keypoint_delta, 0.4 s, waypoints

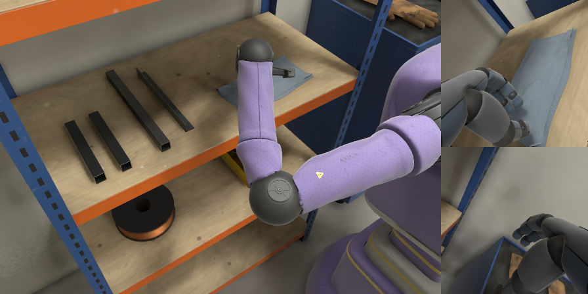R 441 355 1114, -1 100 0, -43 0 90, 83, tips 17 -11 104, 26 92 107, 7 92 107. L 81 594 743, -1 100 6, 4 6 -100, 22, tips 17 -23 105, 26 -60 107, 7 -60 107. Camera 1596, 0 74 68, 100 0 0

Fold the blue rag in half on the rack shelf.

R500500500 L512487479507500504483497508t500503501i500499500m500499500
